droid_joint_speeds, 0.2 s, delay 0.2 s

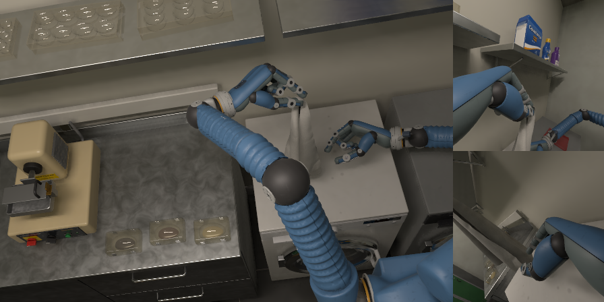R joints 83 26 72 88 26 -16 -46, 644 182 186, -42 86 -28, 90 44 -1, 17, tips 27 44 197, 28 104 200, 11 70 119, -18 65 106. L joints 155 13 -30 87 -100 97 105, 629 322 625, -11 -82 -56, -75 44 -50, 0, tips 25 -61 199, 31 -85 201, 11 -72 101, -19 -69 90. Torso joints 322. Camera -227 442 1847, 50 8 -86, -9 -99 -14

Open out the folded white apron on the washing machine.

[0.04, -0.02, -0.04, -0.02, 0.00, -0.02, 0.04, 0.89, 0.000, 0.000, 0.000, 0.000, 0.000, 0.000, 0.000, 0.000, 0.000, 0.000, 0.000, 0.000, -0.01, 0.00, 0.00, -0.01, 0.00, 0.00, 0.00, 1.00, 0.000, 0.000, 0.000, 0.000, 0.000, 0.000, 0.000, 0.000, 0.000, 0.000, 0.000, 0.000, 0.000]
